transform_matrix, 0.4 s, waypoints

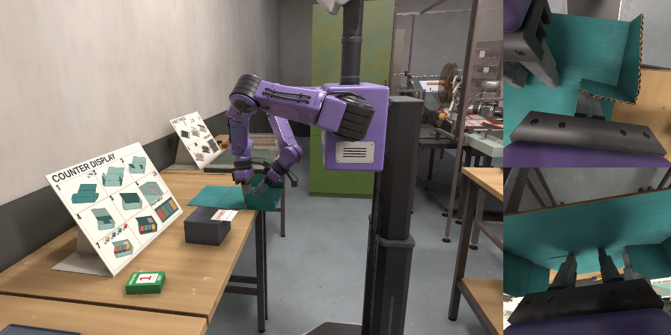R 377 -141 901, 66 1 -75, -1 100 0, 41. L 402 -59 901, -12 3 -99, 15 99 1, 0. Base. Camera 178 1159 1374, 16 -95 -27, -99 -16 -3
right matrix: -0.753 -0.009 0.658 0.377 -0.007 1.000 0.006 -0.141 -0.658 0.000 -0.753 0.901; gripper: 0.041
left matrix: -0.981 0.148 -0.122 0.402 0.145 0.989 0.031 -0.059 0.126 0.013 -0.992 0.901; gripper: 0.000
base: 0.000 0.000 0.000

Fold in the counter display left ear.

right matrix: -0.768 -0.013 0.640 0.377 -0.009 1.000 0.009 -0.141 -0.640 0.001 -0.768 0.893
left matrix: -0.951 0.278 -0.138 0.391 0.271 0.960 0.067 -0.061 0.151 0.026 -0.988 0.901
base: -0.001 0.000 0.000
